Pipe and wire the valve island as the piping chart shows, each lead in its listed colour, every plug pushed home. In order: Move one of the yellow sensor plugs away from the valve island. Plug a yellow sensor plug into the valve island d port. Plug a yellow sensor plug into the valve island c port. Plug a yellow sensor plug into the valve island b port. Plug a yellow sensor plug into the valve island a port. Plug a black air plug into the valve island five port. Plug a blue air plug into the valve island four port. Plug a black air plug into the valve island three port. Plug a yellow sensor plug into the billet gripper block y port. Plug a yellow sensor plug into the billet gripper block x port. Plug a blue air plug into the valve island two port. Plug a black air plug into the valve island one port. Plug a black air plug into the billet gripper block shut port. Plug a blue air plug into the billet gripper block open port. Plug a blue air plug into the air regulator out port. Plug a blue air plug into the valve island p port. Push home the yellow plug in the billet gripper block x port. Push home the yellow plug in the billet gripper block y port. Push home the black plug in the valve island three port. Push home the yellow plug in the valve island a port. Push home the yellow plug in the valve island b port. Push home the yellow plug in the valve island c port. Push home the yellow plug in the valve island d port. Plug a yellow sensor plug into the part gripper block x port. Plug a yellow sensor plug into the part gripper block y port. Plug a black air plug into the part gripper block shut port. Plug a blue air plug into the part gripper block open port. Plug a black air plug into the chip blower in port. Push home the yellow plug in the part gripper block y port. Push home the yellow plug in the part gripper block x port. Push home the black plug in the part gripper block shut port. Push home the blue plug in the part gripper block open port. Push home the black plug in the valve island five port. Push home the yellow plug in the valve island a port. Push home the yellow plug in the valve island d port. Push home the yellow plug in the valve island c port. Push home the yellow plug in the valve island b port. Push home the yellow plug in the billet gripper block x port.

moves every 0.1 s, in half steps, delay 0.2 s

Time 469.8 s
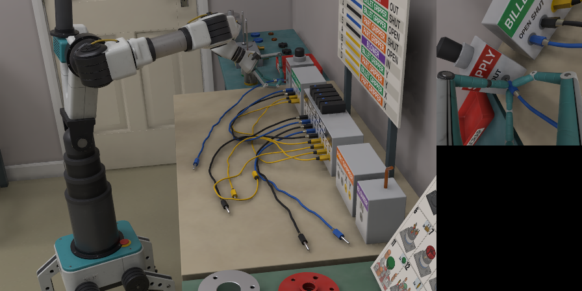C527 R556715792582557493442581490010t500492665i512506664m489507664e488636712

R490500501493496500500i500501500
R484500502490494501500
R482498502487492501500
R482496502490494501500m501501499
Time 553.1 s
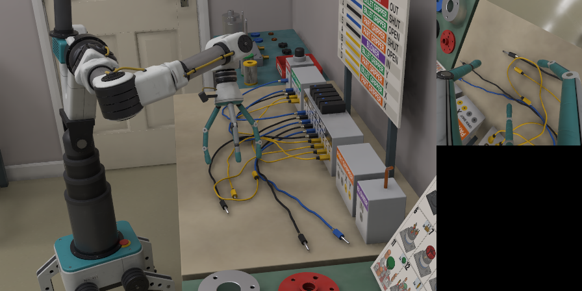C527 R500698610501591459489541590142t500423700i567539700m432539700e433633580

R499504502t500512500i490494500m510494500
R499504502t500512500i490494500m509494500
R497504501t500512500i490494500m510494500
R497502501t500512500i490494500m510494500
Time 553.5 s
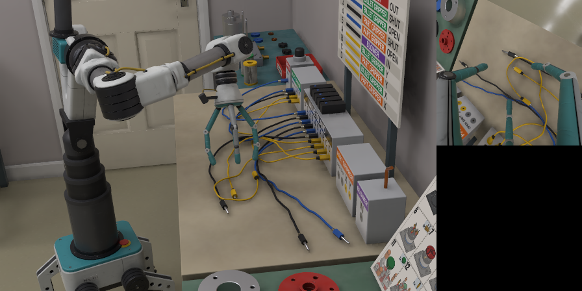C527 R500699610501591459489541590112t500439699i554531700m445532700e433633580

R497502501t500512500i490494500m510495500
R498504503t500512492i490494497m510494499
R498504503t500512481i490494487m510494493
R498504503t500511473i490494478m510494483
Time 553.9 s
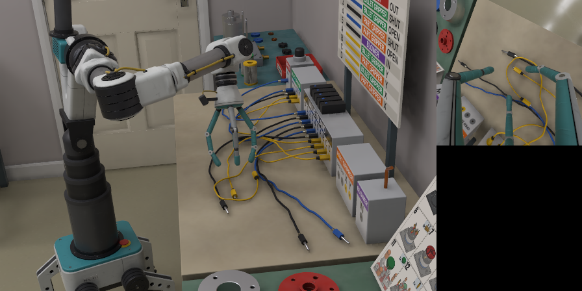C527 R500700610501591459489541590083t500455699i542524700m457525700e433633580

R497506501t500511477i490494473m510494474
R497510501t500510487i491495481m510495476
R499526502t500509495i491495490m509495485
R499544504t500502499m508496494
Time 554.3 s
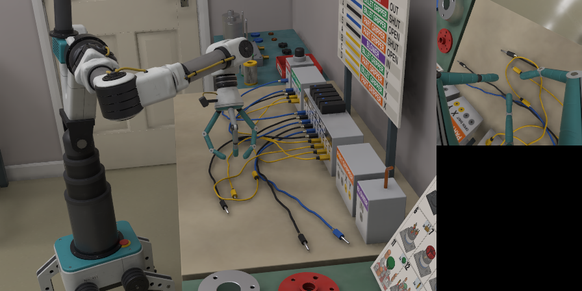C527 R500702610501591459489541590048t500471670i526515673m472516678e433633580

R500560507t500503500m502499498
R501566510t500501500m501499499
R499560509t500505498i496498498m504498498
R497546508t500501500i499500500m501499500
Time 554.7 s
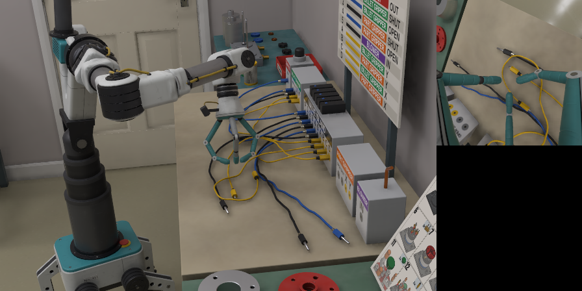C527 R500710611501591458489541590033t500477668i519511668m479512667e434634580

R498526506t500502499i498499499m502499499
R498510503t500499501i501501501m500500501
Rm500500501
hold
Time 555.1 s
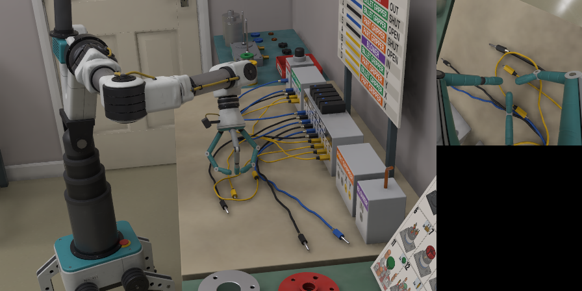C527 R501718612501591458489541590028t500479667i517510667m481511667e436636581

hold
R496502492504500501500
R493508481509500501500
R489518466518500502500
R487524458522500503500t500502500i498499500m502499500
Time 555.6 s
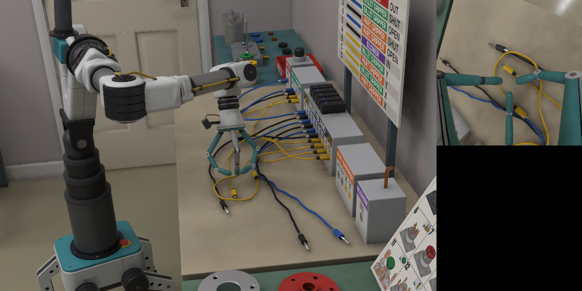C527 R501718612501591459489541591030t500479667i518511667m481511668e436635581

R487530458521500502500t500503499i497498499m504498499
R492530468516500501500t500502500i499499500m502499500
R497528483t500503498i497498498m504498498
R503522495t500500501i501500501m500500501
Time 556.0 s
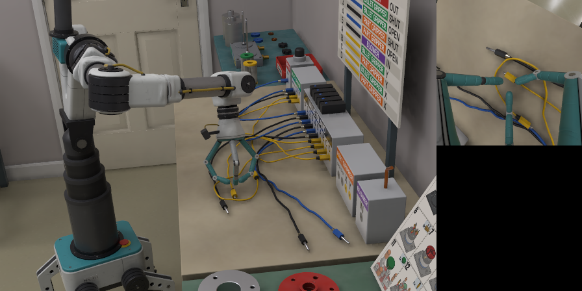C527 R499723606499595469488530595026t500481667i516510667m483510667e428628579

R511516502498498499500
R516508506494498498500m498501501
R513502506485498497500
R507500507476496496500
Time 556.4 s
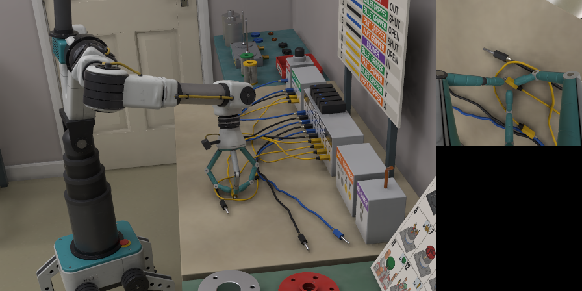C527 R499728604499596473488527596024t500482667i516509667m485509668e427628579

R499498509467494495500
R496500509463494494500
R497502508467496495500
R497504505474498495500
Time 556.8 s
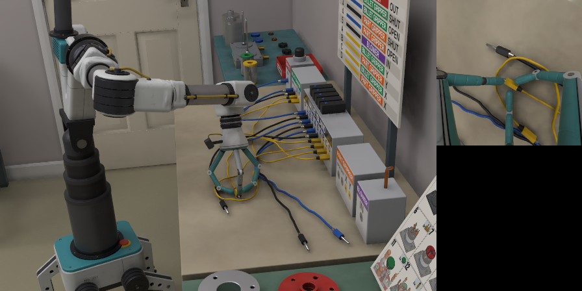C527 R501728604501592462486538591025t500481668i517509668m484510668e432632580

R498504503483498496500
R498506503i499501500
Ri499502500
hold
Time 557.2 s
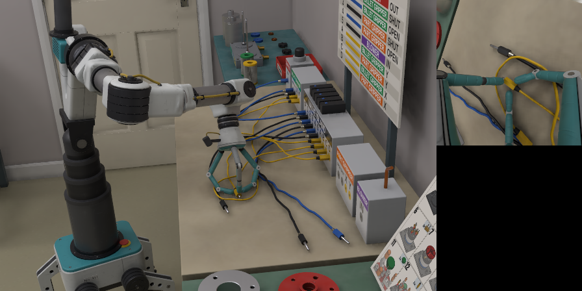C527 R502728604505585447485553584025t500481668i517508667m484509667e439638582

R498506499i498504501
Rm500502501
Ri498505501
Rm499503502
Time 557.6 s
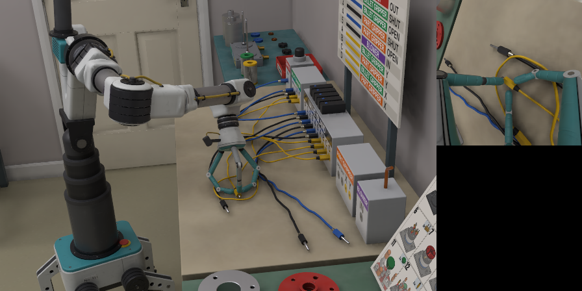C527 R502728604505584446485554583024t500481668i517507667m484508667e439638582

Ri499505501
hold
Ri500505502
R497504501m499503503
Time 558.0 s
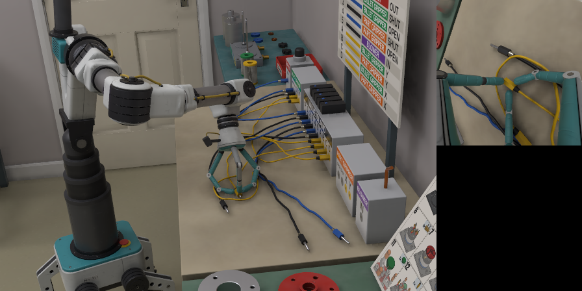C527 R502728604505584446485554583023t500481668i516508667m484508666e439638582

R496500499498496499500i500505502
R495500497498492499500
R493504496500490500500i500505502
R493508496500492500500i501504502m499503502
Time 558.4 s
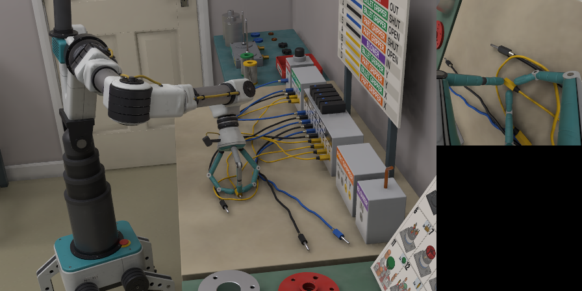C527 R502728604505584446485554583024t500481668i516509667m484509667e439638582

Rt500503500i499500502m502500501
Rt500502499i500498500m503499499
R495508497497498501500t500508495i493493496m510495494
Rt500514491i485490491m518491489
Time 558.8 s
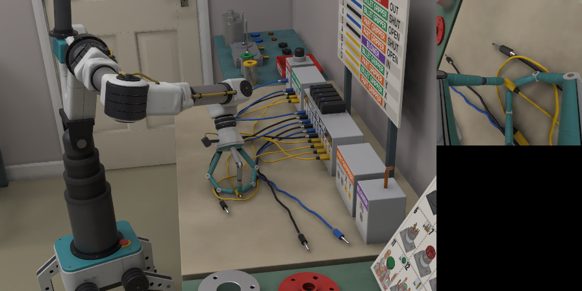C527 R502727604508584447481554582023t500482668i514511667m483509668e437636581

Rt500516490i482489489m519490488
Rt500508496i486494493m514494493
Rt500503501i488496494m513495494
Rt500499505i489497496m511497496
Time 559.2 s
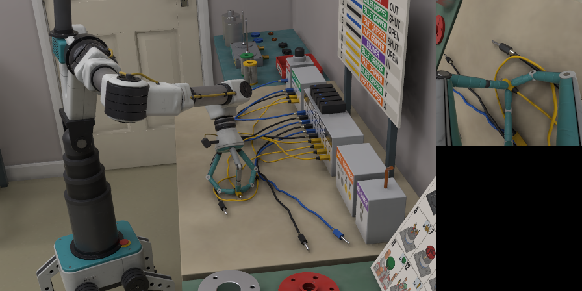C527 R502728604508584446480554582009t500493660i512504665m488504665e437636581

Rt500497506i492498497m509498497
Ri493499497m507499497
Rt500496506i494500498m506499498
R497500498t500495506i495501498m505500498
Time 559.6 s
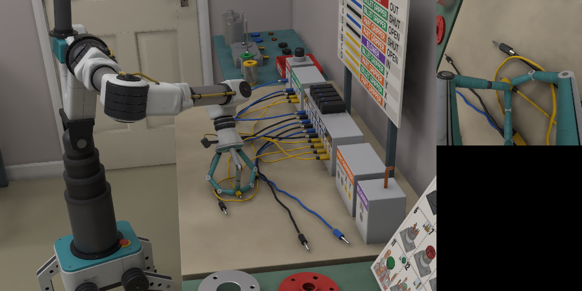C527 R502728604509584446480554582007t500496660i512503667m488504667e437636581

R497496498i496501498
R497492498t500496504i497501498m504500498
R498488499t500497503i497500499
R497480501i497500499m503500499
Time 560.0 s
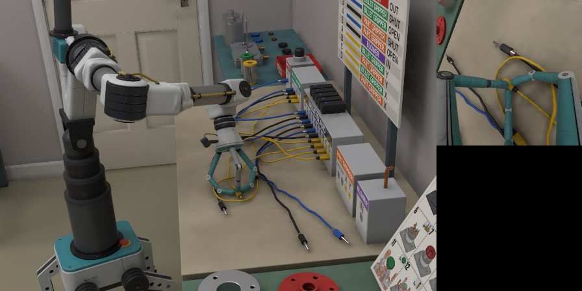C527 R501728603509584446480555581010t500492665i512505668m488505668e437636581

R497476501t500498501i498501499
R496468502i498501500m502501500
R496464502
R496466502m502501499
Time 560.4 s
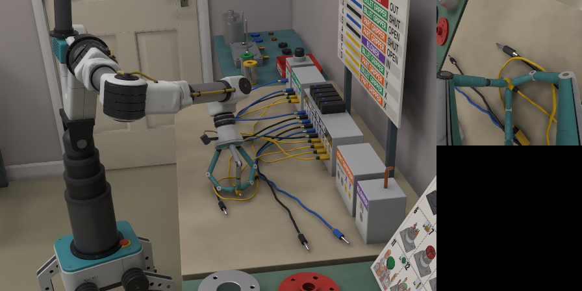C527 R501725603508584446480555581012t500489667i512506668m488505668e436635581

R497472501i497500499
hold
Ri497499498m503500498
R498496503i496499498
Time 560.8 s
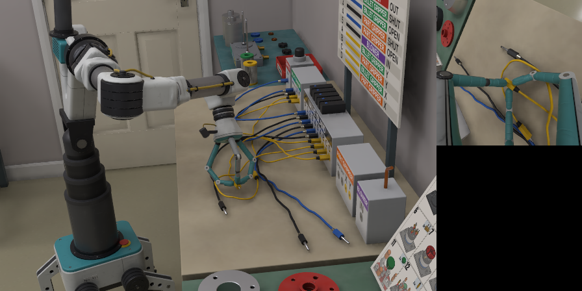C527 R501720603508584446480555581014t500488667i512507669m488507668e435633581

Rm504499498
Ri496499498
hold
Ri495498498m505499498
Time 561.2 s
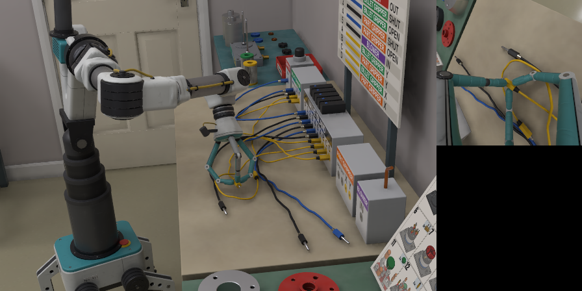C527 R501719603508584446480554581014t500488667i512507668m488507668e435633581

Rt500500501
R502496497500496500500i495498497e494500498
R510492492500492500500i494499497m506499497e489500495
R522488486498484499500t500499500
R533484479497476498500i494499497
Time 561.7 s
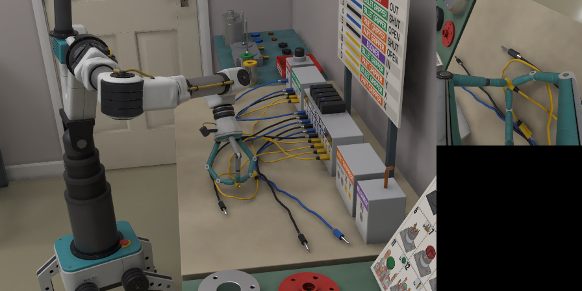C527 R501719603509584446480554581013t500488668i512506668m488507668e435633581

R544480470495468497500
R553478463495462497500i493499497m507498497
R556476463495458497500
R556478463495458497500t500501500i493499496
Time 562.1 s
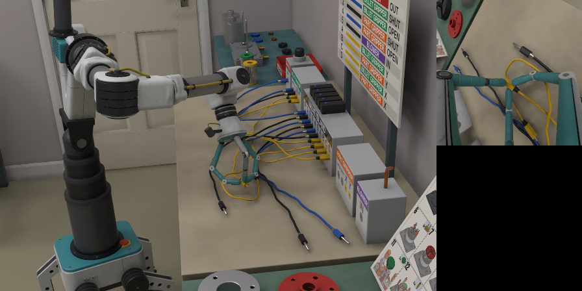C527 R508717600516583446470556577014t500487668i512506668m488507668e432632580

R556480467495458497500m508498496
R553484471498456496500
R548490475499456497500i493498497
R545494480499456497500i492498497m509499496
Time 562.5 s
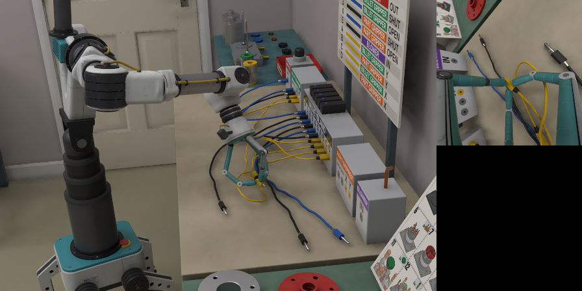C527 R519714594530581450453558566013t500488668i512506668m488506668e426627579

R544496481500456500500
R546498482500456500500m510499496
R544498481500456500500i492497496m510499495
R543498483501456498500
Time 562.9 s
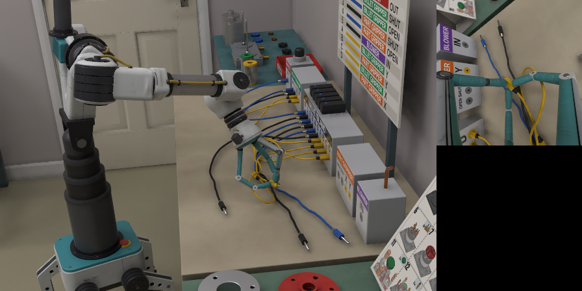C527 R529713591542581459438559551013t500488668i511507668m488506668e421623579

R543498483501458498500m510500495
R543498483498458499500m511500495
R543498486494460498500m511500494
R542498487488462497500
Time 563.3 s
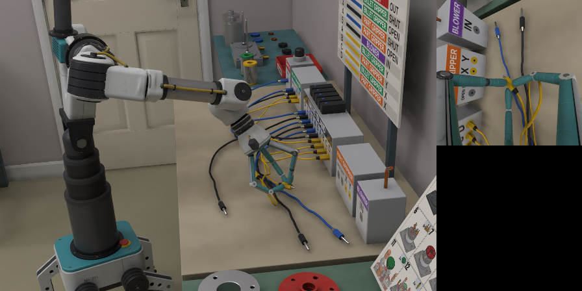C527 R538713589551581471426559533013t500488668i511507667m488505668e419621579

R541496493482466495500
R537498496474470495500i491496497m512500494
R537498498470472494500
R536498500467474495500i491496496m512501493
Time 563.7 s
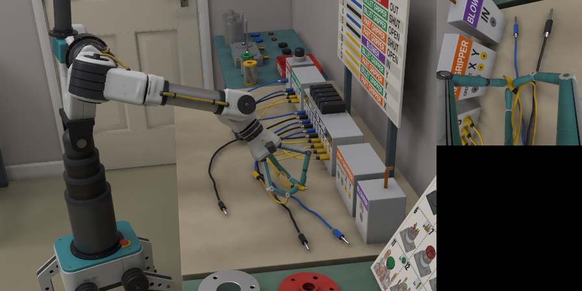C527 R547713587558579479422561512013t500488668i511507667m488505668e420621579

R539498500467474495500m513501493
R539500500467476495500i491495496
R540504501472480496500
R542510502477484494500i490495496
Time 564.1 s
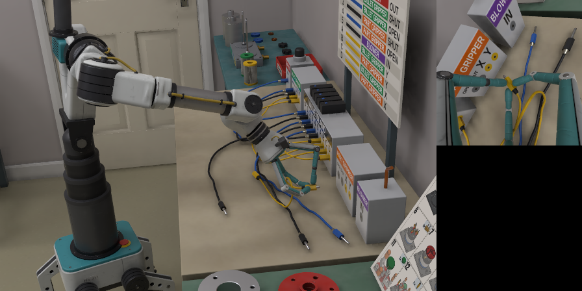C527 R554713587564573474423563488013t500488668i512507668m488506668e424624579

R541514503485488497500m514501493
R539516502t500500499i490495495
R532512502496496499500
R522508503i489495495m514502492
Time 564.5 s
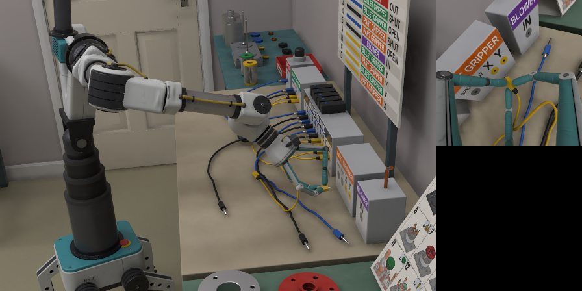C527 R562715587568567471427562471013t500488668i512507668m488505668e430629580

R512502501i489495495
Rt500500501m515502492
hold
Ri488495495
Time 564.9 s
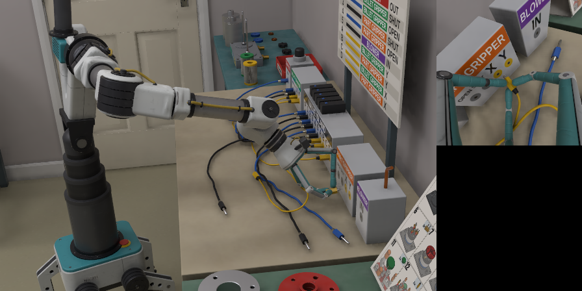C527 R567717587569567471427561468013t500488667i512506668m488506668e434632580

hold
hold
Ri487496494
hold
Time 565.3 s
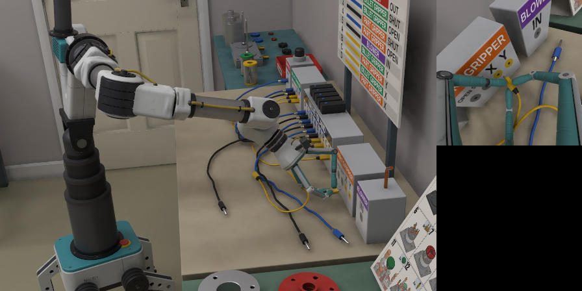C527 R567717587569567471427561468013t500488668i512506668m489506667e434633580

Ri486496494
hold
hold
Ri486497493m515501492
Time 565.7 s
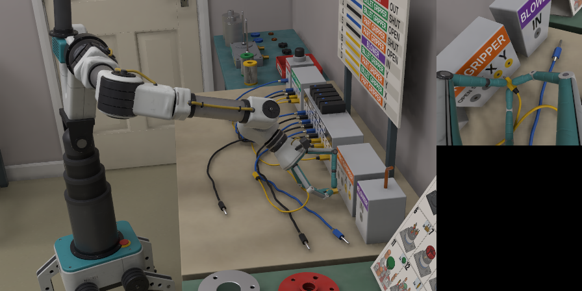C527 R567717587569567471427561469013t500488668i512506668m489507667e434633580

Ri485497493m516500492
hold
hold
hold
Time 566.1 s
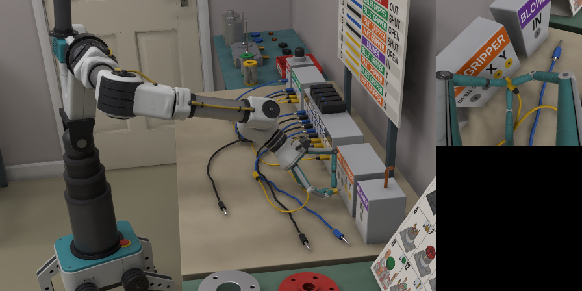C527 R567717587569567471427561469013t500488668i512506668m488507667e434633580

Ri485497492
hold
Ri484497492
Rm517499492
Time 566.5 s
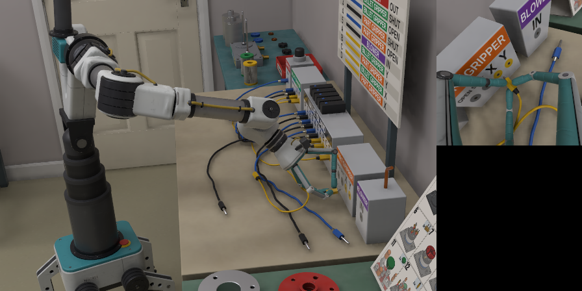C527 R567717587569567471427561469013t500488668i512506668m488507667e434633580

Ri484498492
hold
hold
hold
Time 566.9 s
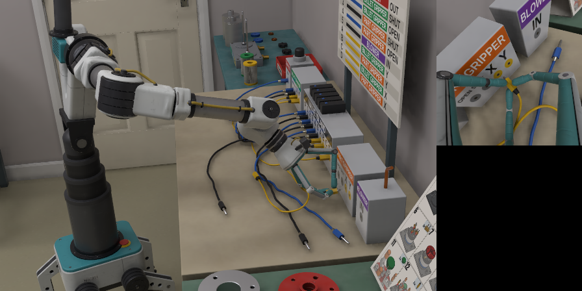C527 R567717587569567471427561468013t500488668i512506668m488507668e434633580

Ri484497491m518498491
hold
hold
R498498503496496499500
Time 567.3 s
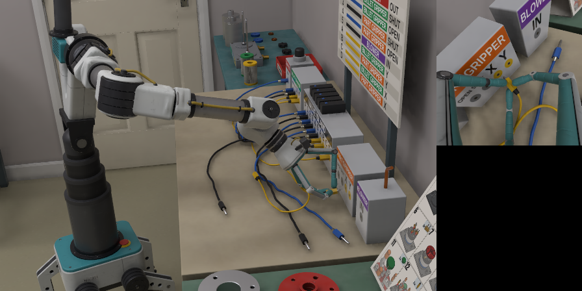C527 R567717587569567471427561468013t500488668i511507668m488507668e434633580

R501498503490490501500
R502498504484484502500i483497491
R502500504479480503500m519498490
R503500502479480503500
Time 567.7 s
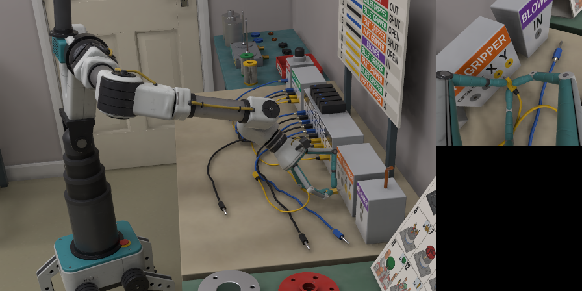C527 R567717587569566471428560466013t500488668i511507667m488507668e434633580

R503500502482482502500m520498490
R503498502i483496491
R502498501496494499500m520498489
Rm521498489
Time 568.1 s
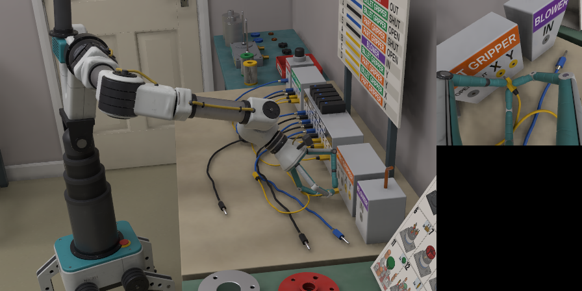C527 R568717588571564471432554451013t500488668i511507667m488506668e435633581

R499498502
hold
Rt500500499m521498488
Rm522498488
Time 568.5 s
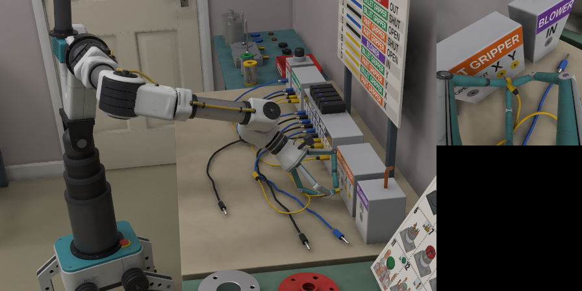C527 R569717588572564472433553449013t500488668i511507667m488506668e435633581

hold
hold
R500496500495496504500t500500501
R503496499491492506500m522498488
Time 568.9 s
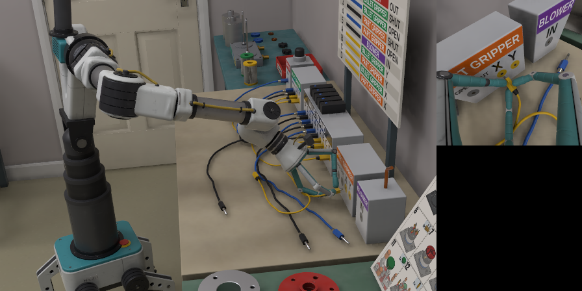C527 R569717588572564472433553449013t500488667i511507667m488506668e435633581

R507496500488490507500m523498487
R509496501490492508500t500501499i489497494m515498492
R511496502t500505498i491496496m510496495
R508494503t500508495i489494494m512495493
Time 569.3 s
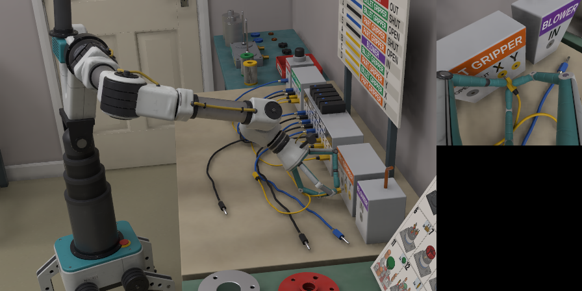C527 R570717588571564472433549445013t500488667i511507667m488506668e436634581

R506494502498498499500t500508495i488493493m513494492
R503492502t500507496
R505492503t500503499i489493494m514496493
Ri490493495m513496493
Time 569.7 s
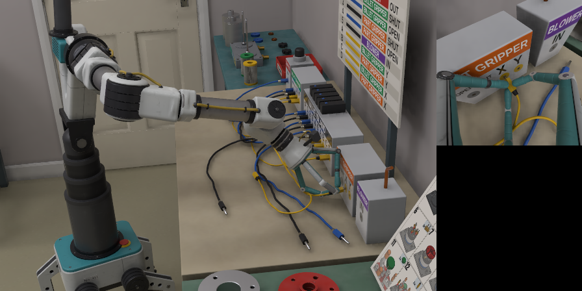C527 R571717588570566471433546442009t500493663i510507667m487504668e437635581

R505492503t500501501i491494495
Rt500500501i492494496m512497494
Rt500499502
Ri493495497m511498495
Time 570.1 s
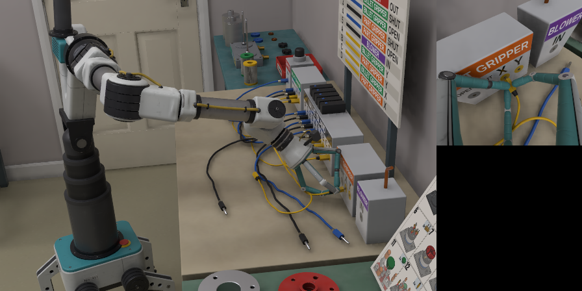C527 R571717588570565471433546442008t500495662i510507667m486504668e437635581

Ri494495497
Rt500499502m510498496
Rt500498502m510499496
Ri495496498m509499496
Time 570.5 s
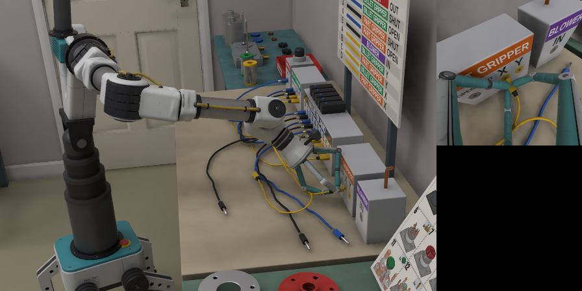C527 R572716588570565471433546442008t500495663i510507667m486504669e437635581

R503496502501498496500
R503494502501496491500i494495497m510498495
R503492502501492484500t500504497i489493494m515496492
R502492504502490479500t500508495i485490491m519493489
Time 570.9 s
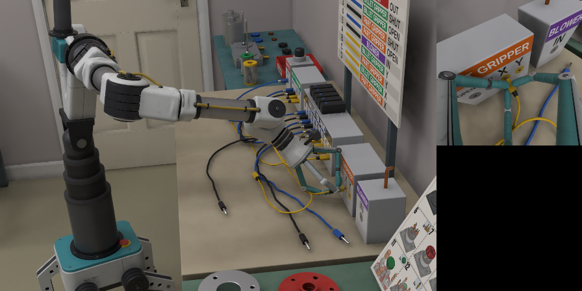C527 R572716588571565472434547442009t500493665i510507667m486504669e437635581

R503490502501490477500
R504488505502490479500t500508496i482489489m522491487
R508488506501492484500t500511493i477486484m528489482
R511490505t500511493m529488481
